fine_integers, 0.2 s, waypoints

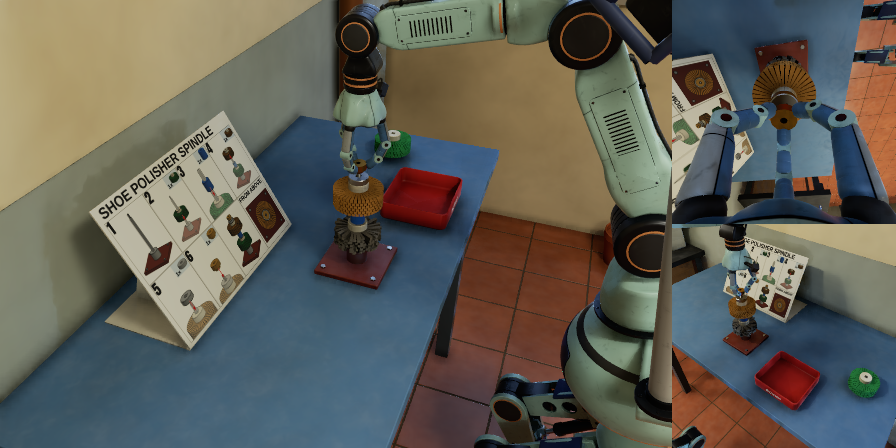R 481 73 245, 0 0 -100, -85 53 0, 24, tips 0 -19 146, 17 10 145, -19 11 146. Camera 56 994 815, 37 -73 -58, -89 -46 0
48127,7328,24517,15170,-27486,33,2353,0,-1868,14623,1668,950,14516,-1866,1051,14610

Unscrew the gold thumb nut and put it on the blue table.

48119,7350,24548,15108,-27531,35,856,0,-368,13923,68,150,13616,-66,-249,13510
